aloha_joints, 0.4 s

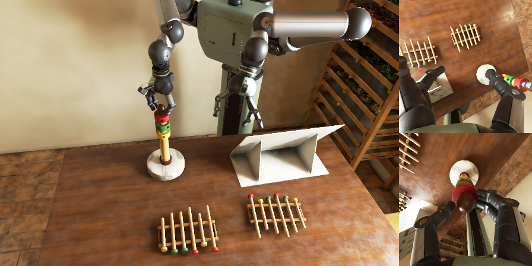R joints 132 -6 -132 78 -54 49 -90, 578 19 339, 2 -3 -100, -11 -99 3, 39, tips 0 -30 145, 23 27 147, 0 27 147, -23 101 131. L joints 149 56 -128 125 -71 6 -93, 537 295 403, 49 0 -87, 33 -92 19, 81, tips 0 51 145, 23 -102 129, 0 -48 146, -23 -103 129. Torso joints 731. Base. Camera 1223 644 1036, -60 -42 -68, -59 81 2
[2.609, 0.976, -2.227, 2.175, -1.239, 0.109, -1.625, 0.64, 0.000, 0.051, 0.145, 0.023, -0.102, 0.129, 0.000, -0.048, 0.146, -0.023, -0.103, 0.129, 2.306, -0.106, -2.306, 1.357, -0.942, 0.855, -1.573, 0.31, 0.000, -0.030, 0.145, 0.023, 0.027, 0.147, 0.000, 0.027, 0.147, -0.023, 0.101, 0.131, 0.731, 0.000, 0.000, 0.000]

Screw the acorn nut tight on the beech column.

[2.608, 0.977, -2.228, 2.177, -1.238, 0.106, -1.625, 0.65, 0.000, 0.050, 0.144, 0.023, -0.102, 0.130, 0.000, -0.049, 0.146, -0.023, -0.102, 0.129, 2.345, -0.089, -2.362, 1.417, -0.812, 0.848, -2.402, 0.31, 0.000, -0.030, 0.145, 0.023, 0.027, 0.147, 0.000, 0.027, 0.147, -0.023, 0.103, 0.129, 0.732, 0.000, 0.000, 0.000]
